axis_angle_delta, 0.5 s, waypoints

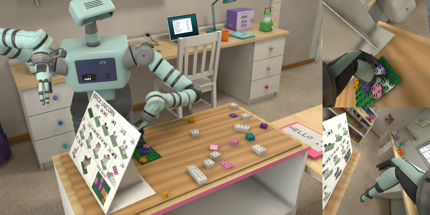R 516 -153 332, 3 0 -100, 100 0 3, 81, tips 13 -10 103, 18 89 104, 3 89 105. L 424 152 32, 0 0 -100, -40 91 -1, 26, tips 13 -20 104, 20 -60 105, 6 -59 105. Base. Camera 1622 111 797, -89 12 -45, 15 99 -4

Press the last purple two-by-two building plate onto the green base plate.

right position: 0.0 0.0 0.0
left position: 0.0 0.0 -0.1; rotation: 0.01 -0.06 -1.00 0.1; gripper: 2.8; thumb: 0.0 0.2 0.0; index: 0.0 -0.2 0.0; middle: 0.0 0.0 0.0
base: 0.0 0.0 0.0
